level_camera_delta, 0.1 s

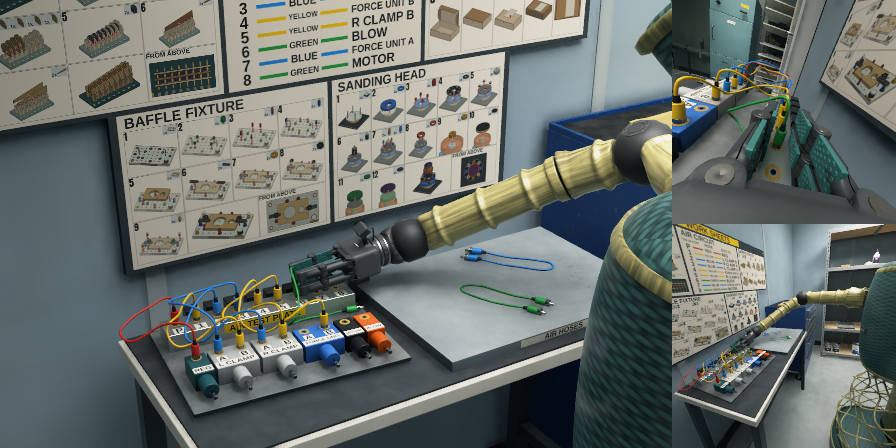R -78 846 1651, -90 13 -41, -41 0 91, 25. Base. Camera 931, -1 41 91, 100 2 0

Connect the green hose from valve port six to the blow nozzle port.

R514495506 B500500500
